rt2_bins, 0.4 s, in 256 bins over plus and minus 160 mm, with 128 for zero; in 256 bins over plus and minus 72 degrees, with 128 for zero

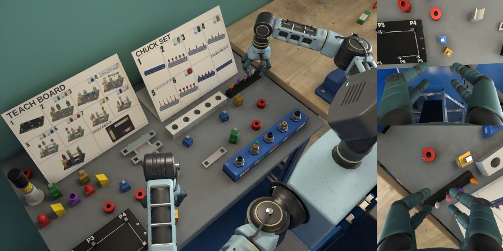R 554 -270 115, -1 1 -100, 59 80 0, 33, tips 19 -25 131, 19 24 131, -19 24 131, -19 -24 131. L 308 361 190, 0 0 -100, -6 -100 0, 44, tips 19 30 131, 19 -30 131, -19 -29 131, -19 30 131. Base. Camera -25 554 1119, 44 -37 -82, -64 -77 0

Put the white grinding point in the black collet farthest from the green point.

0 155 100 111 128 128 127 180 128 128 128 128 128 128 128 128 128 128 128 128 128 128 128 128 128 128 154 128 128 128 128 128 128 128 128 128 128 128 128 128 128 128
